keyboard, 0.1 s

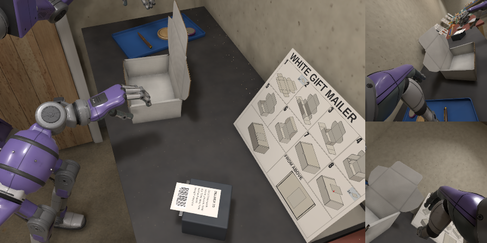R -128 623 628, 63 71 31, 64 -70 31, 52, tips 15 13 124, 21 81 125, 4 80 126, -13 81 121. L -177 602 1154, 15 98 -10, -83 18 53, 96, tips 15 12 123, 21 -106 124, 4 -106 125, -13 -107 122. Base. Camera 1615, 0 74 68, 100 0 0

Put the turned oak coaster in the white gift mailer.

L> d5 f4 w5 q4
